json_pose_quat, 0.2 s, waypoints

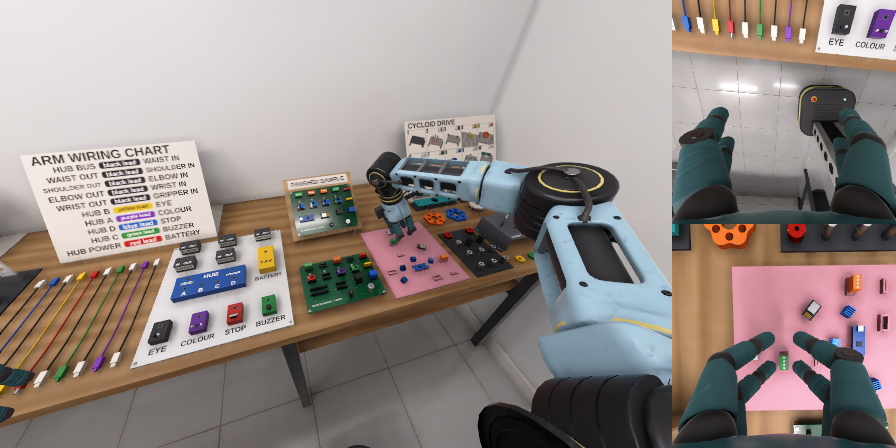R 540 -392 859, -4 -37 -93, -100 9 1, 18, tips 19 -17 131, 19 17 131, -19 17 131, -19 -17 131. L 333 359 991, 0 0 -100, 0 -100 0, 112, tips 19 66 131, 19 -66 131, -19 -66 131, -19 66 131. Base. Camera 133 -30 1301, 72 -27 -63, -35 -94 0
{"right": {"position": [0.540, -0.392, 0.859], "rotation": [0.142, 0.664, -0.723, 0.127], "gripper": 0.018, "thumb": [0.019, -0.017, 0.131], "index": [0.019, 0.017, 0.131], "middle": [-0.019, 0.017, 0.131], "ring": [-0.019, -0.017, 0.131]}, "left": {"position": [0.333, 0.359, 0.991], "rotation": [0.000, -1.000, 0.000, 0.001], "gripper": 0.112, "thumb": [0.019, 0.066, 0.131], "index": [0.019, -0.066, 0.131], "middle": [-0.019, -0.066, 0.131], "ring": [-0.019, 0.066, 0.131]}, "base": [0.000, 0.000, 0.000]}

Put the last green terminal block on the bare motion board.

{"right": {"position": [0.541, -0.392, 0.855], "rotation": [0.140, 0.665, -0.722, 0.131], "thumb": [0.019, -0.018, 0.131]}}
